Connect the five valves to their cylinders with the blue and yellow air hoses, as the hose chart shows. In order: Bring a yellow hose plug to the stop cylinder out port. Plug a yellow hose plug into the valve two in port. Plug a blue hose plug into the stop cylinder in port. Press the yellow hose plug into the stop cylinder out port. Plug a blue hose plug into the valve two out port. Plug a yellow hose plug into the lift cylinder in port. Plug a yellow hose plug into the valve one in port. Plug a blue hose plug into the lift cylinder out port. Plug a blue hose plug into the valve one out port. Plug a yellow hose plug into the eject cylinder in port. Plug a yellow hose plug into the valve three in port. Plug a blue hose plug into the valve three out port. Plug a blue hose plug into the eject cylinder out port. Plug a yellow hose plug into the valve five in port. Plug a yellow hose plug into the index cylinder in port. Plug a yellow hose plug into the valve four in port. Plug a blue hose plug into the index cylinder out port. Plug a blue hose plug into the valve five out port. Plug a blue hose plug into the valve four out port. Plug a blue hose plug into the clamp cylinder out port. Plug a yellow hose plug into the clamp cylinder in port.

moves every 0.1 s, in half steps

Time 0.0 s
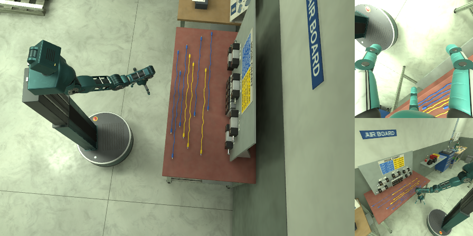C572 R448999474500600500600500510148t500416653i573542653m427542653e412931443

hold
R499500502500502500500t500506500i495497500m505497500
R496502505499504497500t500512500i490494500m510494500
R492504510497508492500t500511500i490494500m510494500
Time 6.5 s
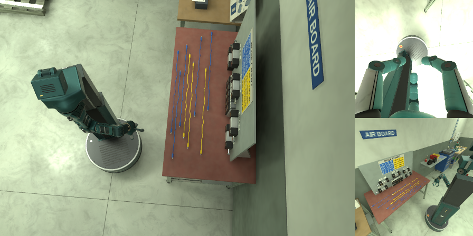C572 R435985373500600500433500426041t500471652i525514653m475514653e365955378

B506499499
B515499501
B525499502
B535500504
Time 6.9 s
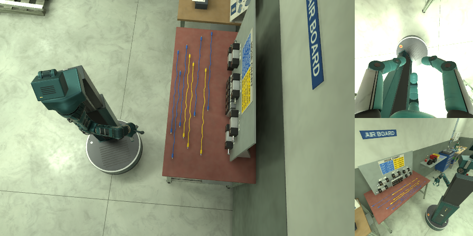C572 R436985368501600499432500427041t500471652i525514653m475514653e367955372

B543500505
B551500504
B558500503
B563500503
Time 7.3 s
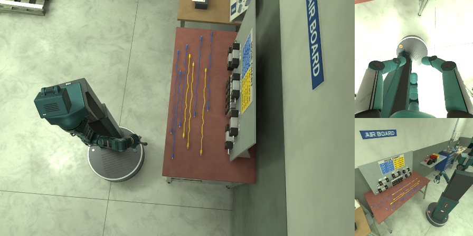C572 R441985351500600500432500427041t500471652i525514653m475514653e373955352

B567500503
B570501503
B572501503
B572501501
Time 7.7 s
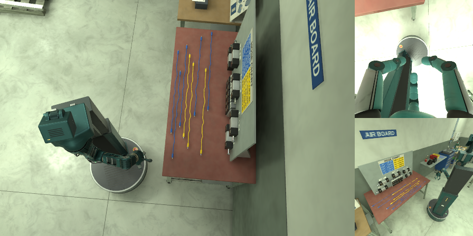C572 R451985320500600500432500426041t500471652i525514653m475514653e382955325

B569501500
B566501500
B562501499
B557500498
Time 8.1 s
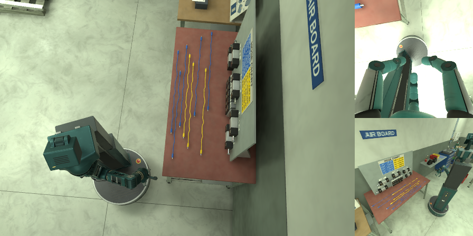C572 R460985293500600500432500426041t500471652i525514653m475514653e390955298

B550500498
B542500499
B533501500
B525500500
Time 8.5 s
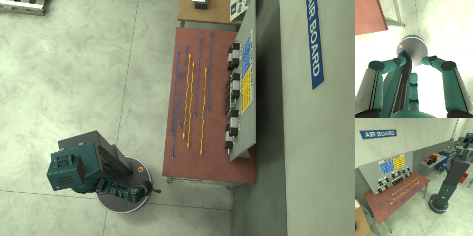C572 R466985275500600500432500426041t500471652i525514653m475514653e396955280

B515500499
hold
B503500505
B507501513
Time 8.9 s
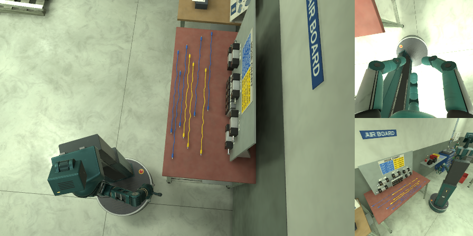C572 R467985271500600500433500426041t500471652i525514653m475514653e397955276

B514501523
B519501531
B524501539
B529502548
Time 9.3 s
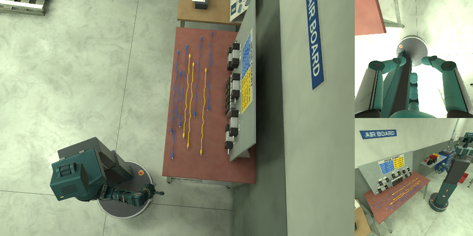C572 R471985271500600500439500421041t500471652i525514653m475514653e401955269

R502500501500498500500 B533502556
B536502561
B539503566
B543503572
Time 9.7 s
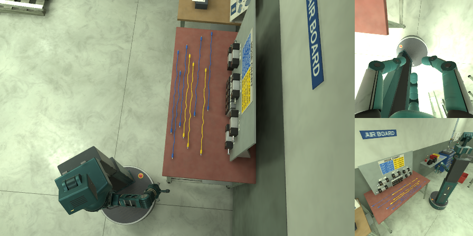C572 R479985271501600500455500411041t500471652i525514653m475514653e412955257

B546504576
R503500499 B548504579
B549504581
B549504582
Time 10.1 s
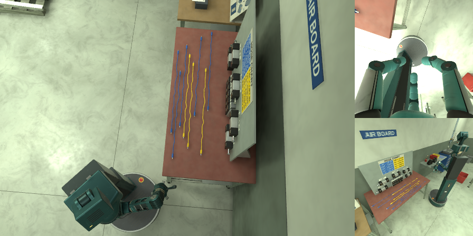C572 R491985273501600500477500403041t500471652i525514653m475514653e428955243

B550504584
B550504584
B549504582
B547504581
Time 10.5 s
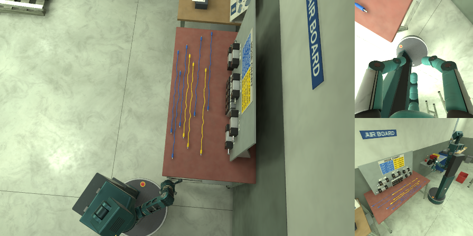C572 R502985278500600500502500400041t500471652i525514653m475514653e449955234

B545504576
B543504571
B540503567
B536503560
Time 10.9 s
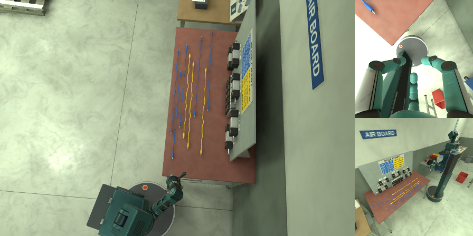C572 R510985283500600500521500402041t500471652i525514653m475514653e468955230

B532503554
B529502547
B524502537
R498500499 B519502530
